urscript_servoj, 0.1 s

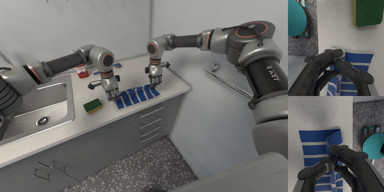R joints 106 32 -121 71 -69 74 22, 644 -229 235, 1 0 -100, -98 -19 -1, 0, tips 0 -8 145, 23 -2 145, 0 9 148, -23 -3 146. L joints 90 13 -91 70 -89 89 67, 596 22 234, 0 0 -100, 98 19 0, 0, tips 0 7 145, 23 4 143, 0 -9 149, -23 3 144. Torso joints 726. Base. Camera 129 -22 684, 68 -19 -71, -27 -96 0
servoj([1.8564, 0.5522, -2.1087, 1.2467, -1.2106, 1.2940, 0.3866]) # right
rq_move(255) # right
set_thumb([0.000, -0.008, 0.145]) # right
set_index([0.023, -0.002, 0.145]) # right
set_middle([0.000, 0.009, 0.148]) # right
set_ring([-0.023, -0.003, 0.146]) # right
servoj([1.5792, 0.2311, -1.5892, 1.2170, -1.5605, 1.5550, 1.1752]) # left
rq_move(255) # left
set_thumb([0.000, 0.007, 0.145]) # left
set_index([0.023, 0.004, 0.143]) # left
set_middle([0.000, -0.009, 0.149]) # left
set_ring([-0.023, 0.003, 0.144]) # left
set_torso([0.726])
set_base([0.000, 0.000, 0.0000])

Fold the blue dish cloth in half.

servoj([1.9029, 0.6250, -2.1154, 1.3809, -1.2312, 1.2954, 0.4646]) # right
set_thumb([0.000, 0.001, 0.141]) # right
set_middle([0.000, -0.001, 0.145]) # right
set_ring([-0.023, -0.005, 0.145]) # right
servoj([1.5912, 0.2366, -1.5821, 1.2948, -1.5496, 1.5705, 1.2254]) # left
set_thumb([0.000, -0.006, 0.139]) # left
set_index([0.023, 0.005, 0.143]) # left
set_middle([0.000, 0.005, 0.143]) # left
set_ring([-0.023, 0.005, 0.143]) # left
set_base([0.000, 0.000, -0.0001])
